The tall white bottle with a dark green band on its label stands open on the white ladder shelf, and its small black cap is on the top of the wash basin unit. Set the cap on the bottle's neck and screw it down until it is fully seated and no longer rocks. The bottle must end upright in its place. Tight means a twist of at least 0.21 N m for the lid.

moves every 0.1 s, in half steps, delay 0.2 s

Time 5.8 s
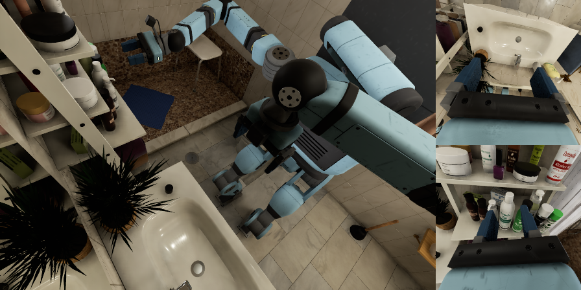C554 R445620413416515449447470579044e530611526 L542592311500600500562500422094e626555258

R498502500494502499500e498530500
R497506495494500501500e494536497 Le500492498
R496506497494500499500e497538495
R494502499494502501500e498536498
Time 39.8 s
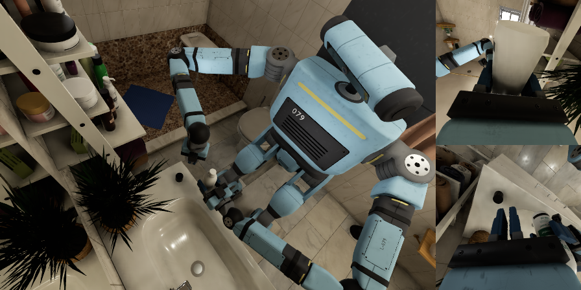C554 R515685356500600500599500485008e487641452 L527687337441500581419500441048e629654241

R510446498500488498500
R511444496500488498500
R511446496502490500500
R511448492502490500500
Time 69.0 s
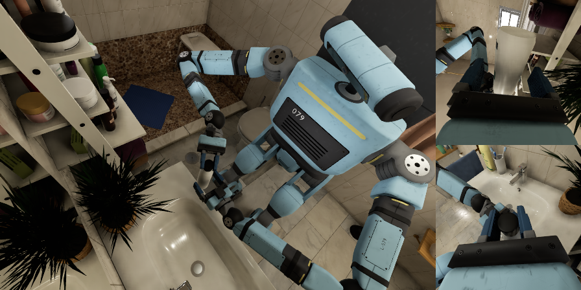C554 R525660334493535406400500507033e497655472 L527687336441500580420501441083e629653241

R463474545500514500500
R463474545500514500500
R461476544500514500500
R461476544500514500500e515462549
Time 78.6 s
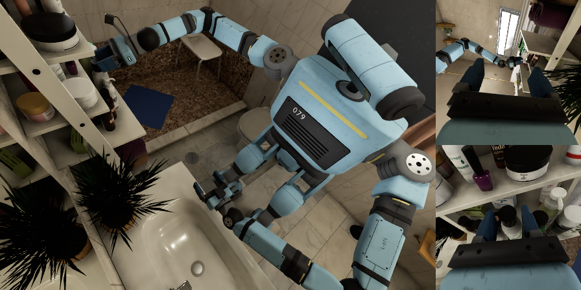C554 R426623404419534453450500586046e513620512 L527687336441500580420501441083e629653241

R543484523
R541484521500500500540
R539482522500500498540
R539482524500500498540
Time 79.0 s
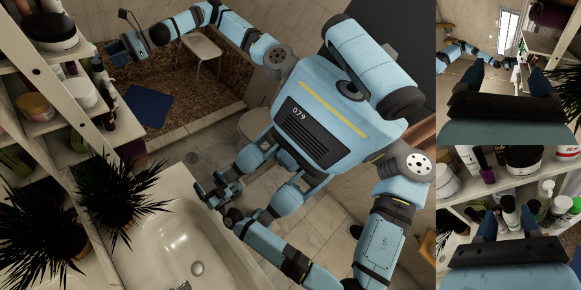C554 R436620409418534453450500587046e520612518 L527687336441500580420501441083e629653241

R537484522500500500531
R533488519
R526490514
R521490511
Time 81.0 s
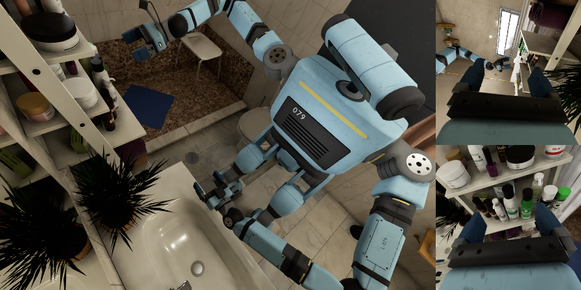C554 R447615416419534453450500587094e532601526 L527687336441500580420501441083e629653241

hold
hold
hold
hold
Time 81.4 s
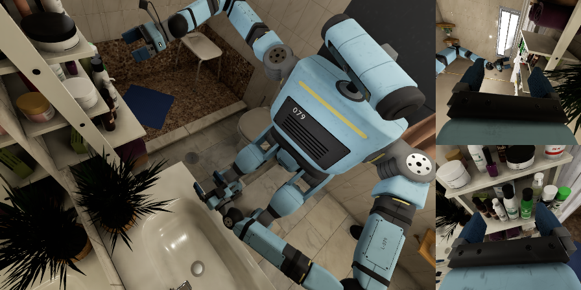C554 R447615416419534453450500587094e532601526 L527687336441500580420501441083e629653241

done
